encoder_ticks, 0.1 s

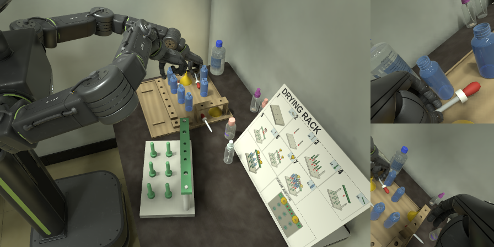R joints 119 23 -107 105 79 -67 77, 524 -1 257, -1 0 -100, 98 17 -1, 44, tips 13 11 105, 20 67 105, 6 68 105, -9 34 55, -18 33 50. L joints 73 41 -87 65 76 -39 26, 677 244 30, -2 -18 -98, -100 9 0, 3, tips 13 -32 104, 19 -47 105, 5 -47 105, -9 -35 48, -18 -35 44. Torso joints 640. Base. Camera 383 -762 875, 15 65 -75, 97 -24 -1
3401,2307,834,3241,2941,1284,2919,44,13,11,105,20,67,105,6,68,105,-9,34,55,-18,33,50,2879,2511,1062,2785,2908,1600,2348,3,13,-32,104,19,-47,105,5,-47,105,-9,-35,48,-18,-35,44,640,0,0,2048

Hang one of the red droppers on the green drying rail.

3401,2307,834,3241,2941,1284,2919,44,13,11,105,20,67,105,6,68,105,-9,34,54,-18,33,49,2897,2524,1067,2810,2906,1577,2359,0,13,-39,102,19,-44,104,5,-43,103,-9,-35,48,-18,-35,44,640,0,0,2048
